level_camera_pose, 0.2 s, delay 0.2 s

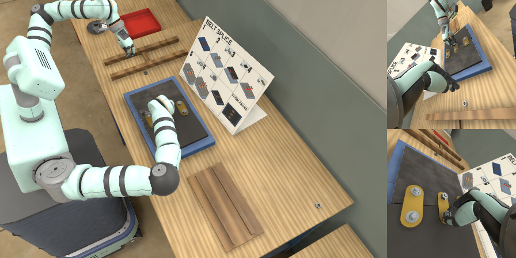R -99 976 712, 0 100 -1, 24 1 97, 4, tips 13 28 104, 14 53 105, 6 37 55. L -276 884 965, -1 100 0, -78 -1 63, 0, tips 11 -49 99, 17 -33 102, 4 -37 102. Base. Camera 1887, 0 83 55, 100 0 0
R475744428500600499524501597004t500500500i500500500m500500500 L431721491499600500422499563000t500500500i500500500m500500500 B500500500

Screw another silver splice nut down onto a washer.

R475744428500600500589500546000t501510497i501490497m500500499 Lt503500500i500502499
